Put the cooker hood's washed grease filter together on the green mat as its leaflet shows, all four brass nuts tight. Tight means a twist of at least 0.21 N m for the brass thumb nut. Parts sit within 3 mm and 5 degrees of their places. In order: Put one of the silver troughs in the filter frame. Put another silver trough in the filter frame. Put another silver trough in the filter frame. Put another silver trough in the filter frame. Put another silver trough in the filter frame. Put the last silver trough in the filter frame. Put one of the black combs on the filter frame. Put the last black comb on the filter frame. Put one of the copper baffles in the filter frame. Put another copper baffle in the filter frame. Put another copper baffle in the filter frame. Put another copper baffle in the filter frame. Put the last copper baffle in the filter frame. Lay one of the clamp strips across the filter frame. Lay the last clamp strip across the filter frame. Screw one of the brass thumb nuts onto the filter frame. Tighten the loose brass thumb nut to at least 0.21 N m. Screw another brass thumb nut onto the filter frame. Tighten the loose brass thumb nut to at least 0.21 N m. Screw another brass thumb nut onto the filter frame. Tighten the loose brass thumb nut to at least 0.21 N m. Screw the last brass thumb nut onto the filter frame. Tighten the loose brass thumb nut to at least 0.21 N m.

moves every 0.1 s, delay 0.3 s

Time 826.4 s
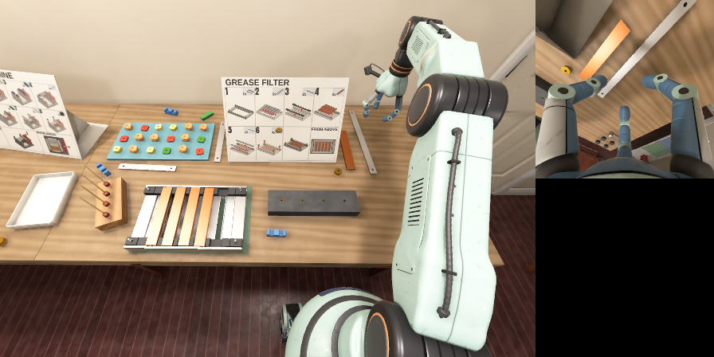C557 R591635413496600498597504523058t500463647i532518647m468519647e575562330 E500557

R495514501500505501500
R499505500
hold
hold
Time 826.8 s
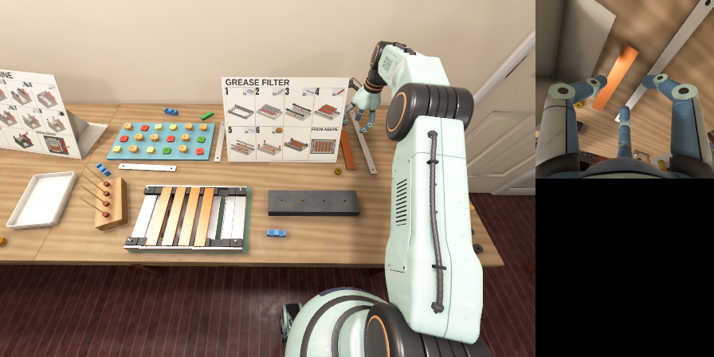C557 R581650416496600498600504501058t500463647i532518647m468519647e570568333 E500557

R499512493500499500500
R498524486500498500500
R498529485500498500500
R499527489
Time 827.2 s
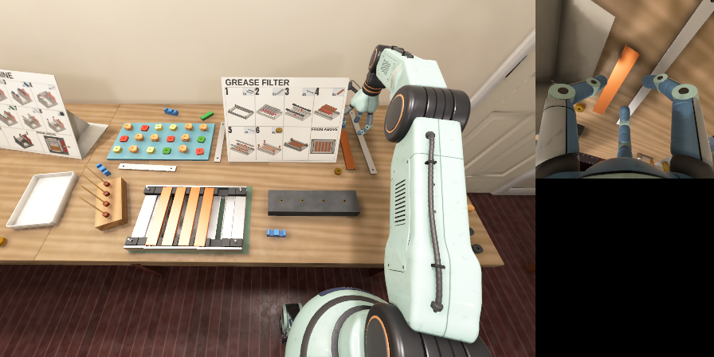C557 R581652416495600498600505500058t500463647i532518647m468519647e570568333 E500557

R499524494
R500519499
R500515500
R500511500
